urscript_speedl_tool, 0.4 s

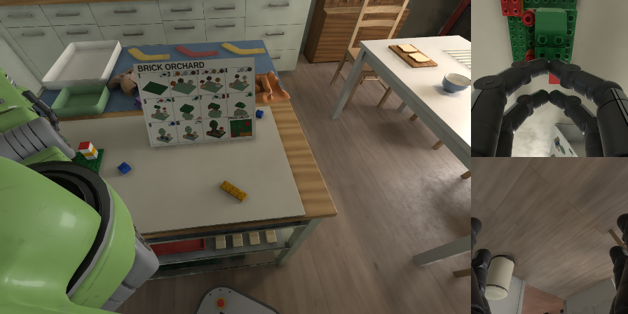R 591 697 -196, 16 98 -13, 63 0 77, 126, tips 18 -74 147, 18 74 147, -18 74 147, -18 -74 147. L -587 477 477, 5 100 2, -19 -1 98, 0, tips 18 6 147, 18 -8 147, -18 -7 147, -18 7 147. Base. Head 24 52. Camera 1515, 0 79 61, 100 0 0

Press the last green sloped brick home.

speedl(in_tool([0.000, 0.000, 0.000, 0.00, 0.00, 0.00]), a=5) # right
rq_move(0) # right
set_thumb([0.000, 0.000, 0.000]) # right
set_index([0.000, 0.000, 0.000]) # right
set_middle([0.000, 0.000, 0.000]) # right
set_ring([0.000, 0.000, 0.000]) # right
speedl(in_tool([0.002, 0.001, 0.014, 0.00, 0.00, 0.00]), a=5) # left
rq_move(255) # left
set_thumb([0.000, -0.030, -0.014]) # left
set_index([0.000, 0.039, -0.021]) # left
set_middle([0.000, 0.040, -0.021]) # left
set_ring([0.000, -0.042, -0.021]) # left
set_base([0.000, 0.000, 0.000])
set_head([0.00, 0.00])
